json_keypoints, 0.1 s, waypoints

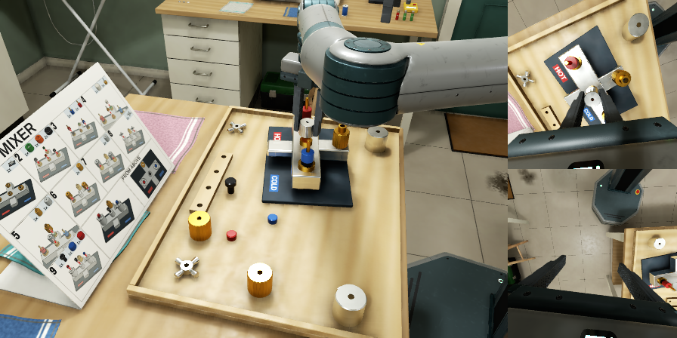R 476 -215 264, 0 0 -100, 0 100 0, 128. L 552 228 119, 0 0 -100, -100 4 0, 36. Base. Camera 300 1063 687, 33 -71 -63, -91 -42 0
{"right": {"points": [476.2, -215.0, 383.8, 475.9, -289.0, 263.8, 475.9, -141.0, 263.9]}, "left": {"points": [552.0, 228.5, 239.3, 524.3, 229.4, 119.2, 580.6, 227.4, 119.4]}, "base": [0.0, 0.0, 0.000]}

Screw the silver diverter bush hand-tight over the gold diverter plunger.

{"right": {"points": [476.3, -215.4, 383.8, 476.1, -289.4, 263.8, 476.2, -141.4, 263.9]}, "left": {"points": [551.3, 228.1, 232.6, 527.9, 228.9, 112.5, 575.8, 227.3, 112.7]}}
